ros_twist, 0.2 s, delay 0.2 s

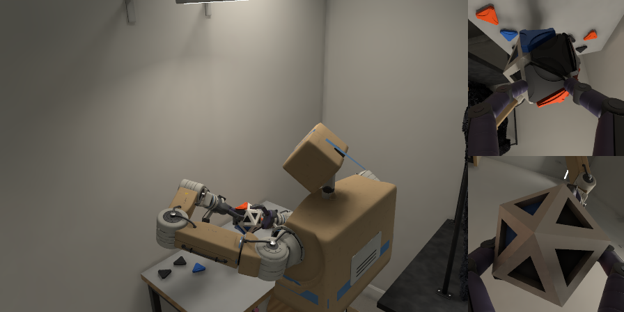R 407 -29 193, 23 89 39, -29 -32 90, 87, tips 0 -52 145, 0 52 146. L 416 24 239, -6 -76 -64, 98 -16 11, 43, tips 0 30 146, 0 -30 147. Base. Camera -529 935 1020, 67 -64 -38, -71 -70 -5

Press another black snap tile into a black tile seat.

right_twist: {linear: {x: 0.000, y: 0.000, z: 0.000}, angular: {x: 0.00, y: 0.00, z: 0.00}}
right_gripper: {position: 0.072}
right_thumb: {thumb_x: 0.000, thumb_y: 0.000, thumb_z: 0.000}
right_index: {index_x: 0.000, index_y: 0.000, index_z: 0.000}
left_twist: {linear: {x: 0.068, y: 0.144, z: -0.013}, angular: {x: 0.43, y: -0.30, z: -0.08}}
left_gripper: {position: 0.065}
left_thumb: {thumb_x: 0.000, thumb_y: 0.042, thumb_z: 0.000}
left_index: {index_x: 0.000, index_y: -0.040, index_z: 0.000}
cmd_vel: {linear: {x: 0.000, y: 0.000}, angular: {z: 0.00}}
